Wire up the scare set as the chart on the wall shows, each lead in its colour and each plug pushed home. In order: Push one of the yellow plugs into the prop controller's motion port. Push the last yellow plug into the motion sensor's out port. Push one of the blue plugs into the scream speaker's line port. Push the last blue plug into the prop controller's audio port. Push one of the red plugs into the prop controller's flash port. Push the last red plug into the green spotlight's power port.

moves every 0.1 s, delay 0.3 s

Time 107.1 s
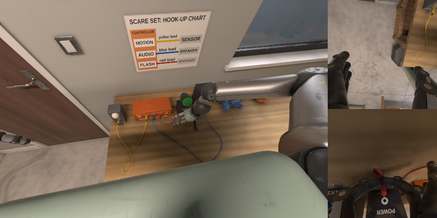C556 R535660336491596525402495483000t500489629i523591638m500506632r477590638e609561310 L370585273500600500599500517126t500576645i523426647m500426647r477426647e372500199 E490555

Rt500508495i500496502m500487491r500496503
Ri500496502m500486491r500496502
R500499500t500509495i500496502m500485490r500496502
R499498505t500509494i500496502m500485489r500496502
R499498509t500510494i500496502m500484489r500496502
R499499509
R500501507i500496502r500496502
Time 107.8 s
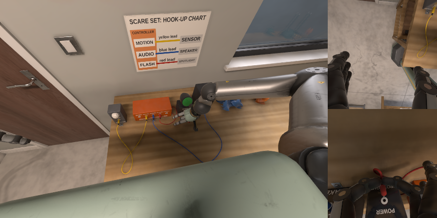C556 R535659336491596525402495483000t500489629i523585641m500506632r477585642e609561310 L370585273500600500599500517126t500576645i523426647m500426647r477426647e372500199 E490555

R500502505t500507496i500498501m500487492r500498501
R500501504t500505497i500502499m500491494r500502499
R499500503t500504497i500507497m500492495r500507497
R499499503t500505497i500509496r500508496
R499495503i500507496m500491494r500507496
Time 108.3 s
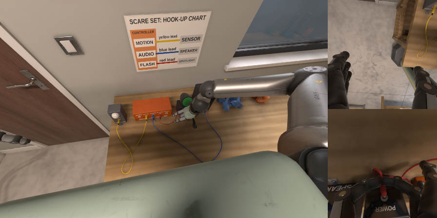C556 R534660340491596525402495483000t500489629i523580644m500506632r477580644e608561311 L370585273500600500599500517126t500576645i523426647m500426647r477426647e372500199 E490555

R498491503t500506496i500504497m500490493r500504497
R497489503t500507496m500489493r500503498
R498490504i500503498m500488492r500503498
R498493505t500508495
Rm500487491
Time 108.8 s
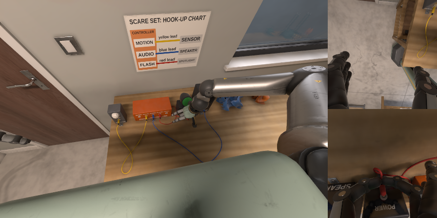C556 R534659341491596524402495483000t500489630i523589640m500506632r477588640e607560312 L370585273500600500599500517126t500576645i523426647m500426647r477426647e372500199 E490555

Rt500509494m500486490
Rt500510494m500485490
hold
R499498504t500511493i500499501m500484489r500499501
Rm500483488
R499497505
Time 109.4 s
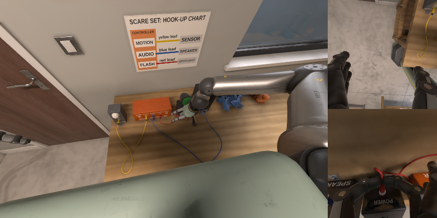C556 R533657342491597524402495483000t500488630i523591638m500506632r477591638e607559313 L370585273500600500599500517126t500576645i523426647m500426647r477426647e372500199 E490555

R499496507t500512492i500498501m500481487r500498501
R498496508
R498496509t500513491i500498501m500480485r500498501
R498497508
R499497508t500514490i500498501m500479483r500498501
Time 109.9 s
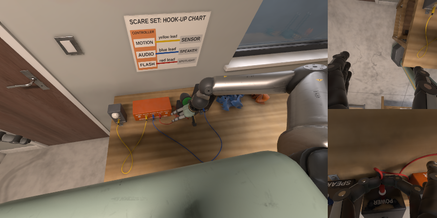C556 R533657342491597524402495483000t500488630i523590639m500506632r477590639e607559313 L370585273500600500599500517126t500576645i523426647m500426647r477426647e372500200 E490555

hold
Rt500515489i500498501m500477482r500498501
R498497508
Rt500516489i500498501m500476481r500498501
R499497507
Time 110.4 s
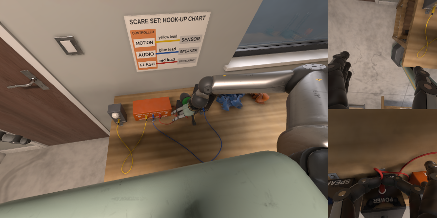C556 R533657343491597524402495483000t500488630i523588640m500506632r477587640e606559313 L370585273500600500599500517126t500576645i523426647m500426647r477426647e372500200 E490555

R500497503t500517488i500497502m500475480r500498501
R500497500m500474479r500498501
R501497498
R501498497t500518486i500498501m500473477r500498502
hold
R500498497t500519485i500498501m500472475r500497501
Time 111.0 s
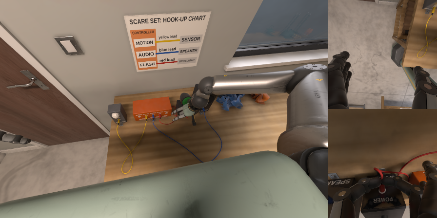C556 R533657343491597525402495483000t500488630i523585642m500506632r477585641e607559313 L370585273500600500599500517126t500576645i523426647m500426647r477426647e372500200 E490555

hold
Rt500520485i500498501m500471474r500498501
Rt500519485m500472475
R500498498t500512491i500506497m500482484r500507497
Rt500499497i500514492m500501495r500515491
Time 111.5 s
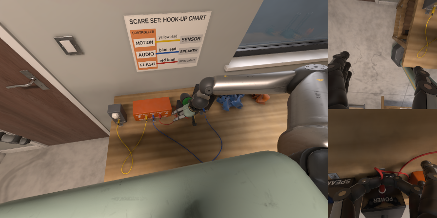C556 R533656342491596525402495483000t500489630i523582643m500505632r477581643e607559312 L370585273500600500599500517126t500576645i523426647m500426647r477426647e372500198 E490555

R500498499t500491500i500514492m500512498r500516490
R500497499t500490500i500513491m500514498r500513491
Rt500491500i500508494m500513501r500509493
R501495498t500496500m500506501
R501485495t500499499i500504496
R502473491m500499500r500502498e503485498
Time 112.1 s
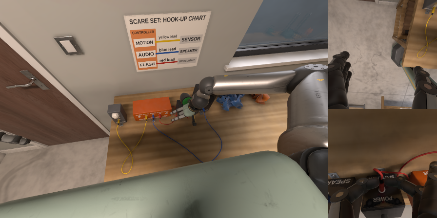C556 R533656342490596525402495483012t500483630i523596635m500513630r477597634e607559312 L370585273500600500599500517126t500576645i523426647m500426647r477426647e372500199 E490555

R504463485i500504496m500499500e507479496
R505457480i500503498e508477493 Le500499502
R503455478e504469495
R503460479i500504496e502462495
R502468484i500502498e501464495
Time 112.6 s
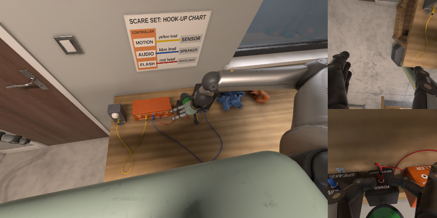C556 R534645338490596525402495483022t500479629i523599633m500519630r477602629e609553311 L370585273500600500599500517126t500576645i523426647m500426647r477426647e373500199 E490555

R502479489e499475496
R501491494e499489499
R501497498
hold
L501499499
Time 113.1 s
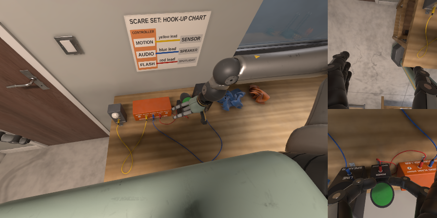C556 R535627330490596526402495483021t500479629i523602629m500519630r477603629e611537308 L370584273500600500599500517126t500576645i523426647m500426647r477426647e373500199 E490555

hold
hold
hold
hold
hold
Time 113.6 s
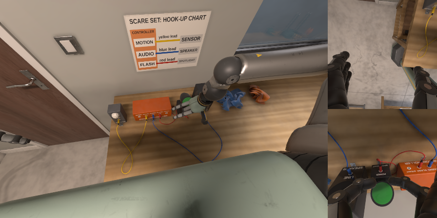C556 R535626329491596525402495483021t500479629i523602629m500519630r477603629e611536307 L370584273500600500599500517126t500576645i523426647m500426647r477426647e373500199 E490555

hold
hold
hold
hold
hold
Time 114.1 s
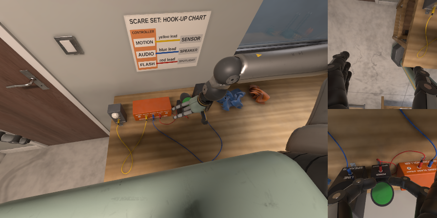C556 R535626329491596525402495483021t500479629i523602629m500519630r477603629e611536307 L370584273500600500599500517126t500576645i523426647m500426647r477426647e373500199 E490555

done
